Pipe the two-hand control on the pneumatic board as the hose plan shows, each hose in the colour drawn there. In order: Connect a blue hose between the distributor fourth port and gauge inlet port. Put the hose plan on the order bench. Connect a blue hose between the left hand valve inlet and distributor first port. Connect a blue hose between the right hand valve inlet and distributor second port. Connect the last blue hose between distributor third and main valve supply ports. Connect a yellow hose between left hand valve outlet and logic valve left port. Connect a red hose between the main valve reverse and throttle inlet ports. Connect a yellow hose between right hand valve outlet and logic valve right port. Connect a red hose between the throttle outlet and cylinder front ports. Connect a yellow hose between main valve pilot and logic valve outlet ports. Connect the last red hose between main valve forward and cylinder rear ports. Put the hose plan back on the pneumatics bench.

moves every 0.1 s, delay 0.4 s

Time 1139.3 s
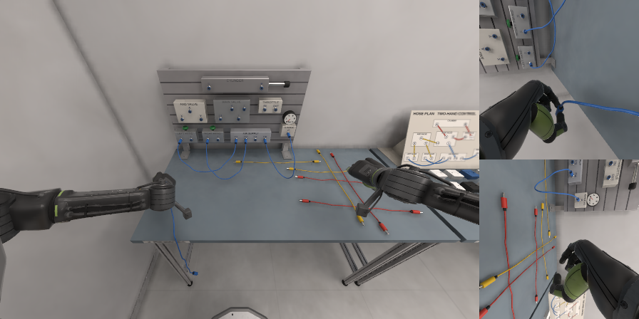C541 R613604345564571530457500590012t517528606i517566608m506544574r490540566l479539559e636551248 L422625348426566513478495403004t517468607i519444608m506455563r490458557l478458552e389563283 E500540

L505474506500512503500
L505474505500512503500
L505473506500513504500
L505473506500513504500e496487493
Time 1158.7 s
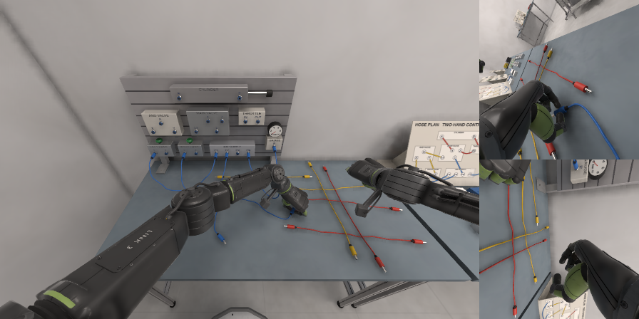C541 R613605345563571530457500590012t517528606i517566608m506544574r490540566l479539559e635551248 L559646341513597521416499554003t517468606i519445607m506455563r490457556l478458551e476582301 E500540

Lt501496499i500502500
Lt501496501i500501502m500501511r500503510l501503509
Lt500497502i500500502
Lt500497502
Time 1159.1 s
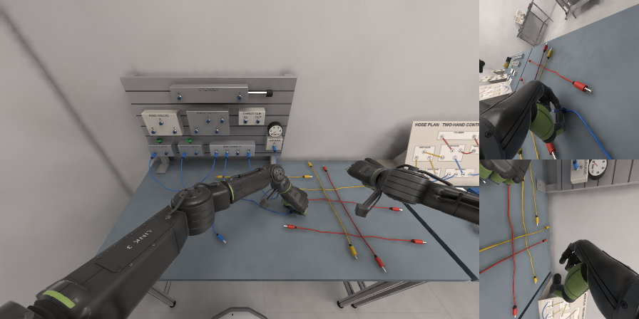C541 R613605345563571530457500590012t517528606i517566608m506544574r490540566l479539559e636551248 L559646341512597521416499554000t517467605i519448605m506455563r490457556l478458551e476582301 E500540

L499494498t500503500i498488501m500500502r500500502l500500502
L499486499t500504500i498486501m500500501r500500501
L496477499501499500500t500509500i498486500
L489470497502498500500t500509501
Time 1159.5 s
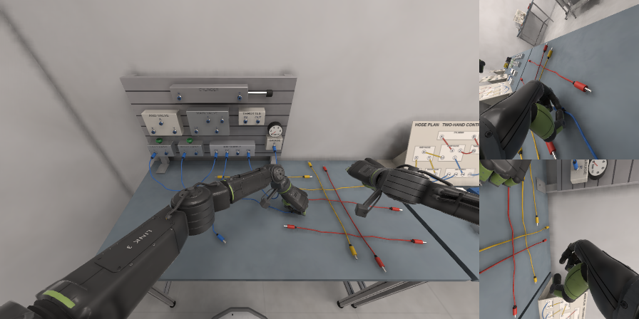C541 R613605345563571530457500590012t517528606i517566608m506544574r490540566l479539559e636551248 L559646341513597521416499554000t518463606i520450607m506457571r490460563l479461558e476582301 E500540

L479469496505496500500
L467473496508494501500t500503500
L459477495509492502500e447476513
L457478495510491502500
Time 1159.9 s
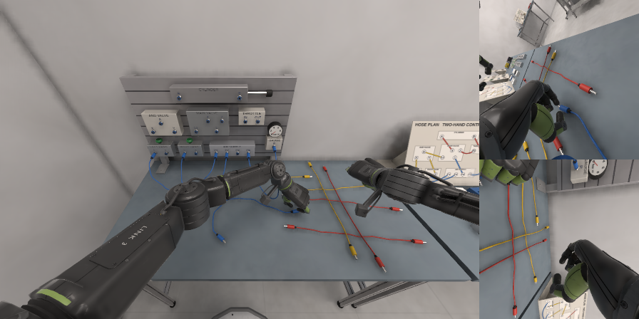C541 R613605345563571530457500590012t517528606i517566608m506544574r490540566l479539559e635551248 L558640341512597522415498553007t517468606i518435608m506456574r490460566l479461560e473580303 E500540

L457479494510491501500
L458478494510492501500
L458479495510492502500
L458479495510491502500
